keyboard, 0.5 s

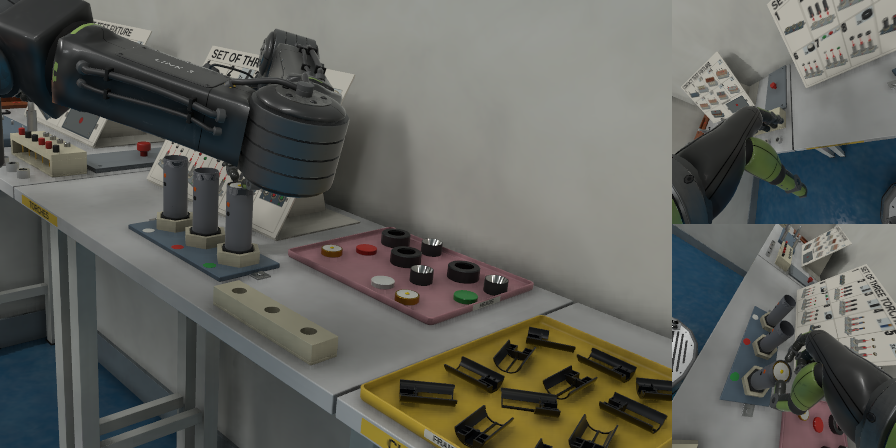R -115 303 1087, -1 100 0, -46 0 89, 19, tips 17 23 107, 17 69 108, 6 45 64, -10 43 57, -22 41 51. L -550 240 1318, 1 100 0, -46 0 -89, 96, tips 15 12 123, 21 -106 124, 4 -106 125, -13 -107 122, -28 -104 102. Base. Camera 422, 2 31 95, 100 -7 0

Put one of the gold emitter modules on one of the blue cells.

R> d1 r6 z9 thumb 0 -3 0 index -1 7 1 middle 0 -1 5 ring 0 -2 4 little -1 0 3
